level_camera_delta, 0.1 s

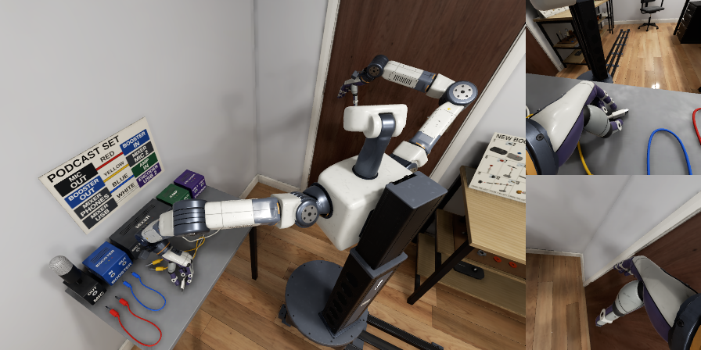R 427 557 1164, 0 100 0, -45 0 89, 96, tips 15 -12 123, 21 106 124, 4 106 125, -13 107 122, -28 104 102. L -302 923 408, 4 87 -50, -100 0 -7, 12, tips 15 -27 124, 15 -66 126, 7 -43 74, -10 -40 66, -21 -39 60. Base. Camera 939, 0 68 74, 100 0 0

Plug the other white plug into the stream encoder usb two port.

L499499500500500500493t500495500i500506500m500500500r500500499l500500500 B500500500
